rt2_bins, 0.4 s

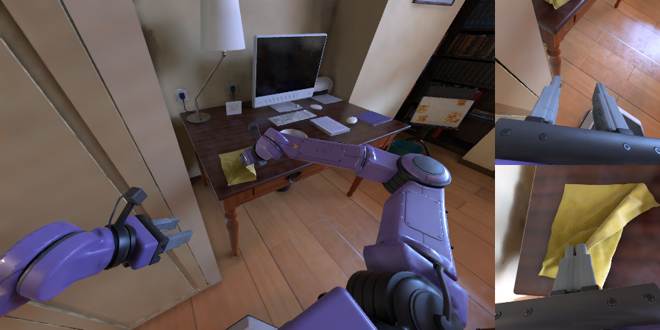R 592 -260 90, 67 12 -73, 18 -98 0, 3. L 385 19 119, 31 -64 -70, -90 -44 0, 44. Camera 126 -38 504, 68 -34 -65, -45 -89 0

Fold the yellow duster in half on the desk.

0 128 129 127 128 128 128 240 128 128 128 128 128 128 137
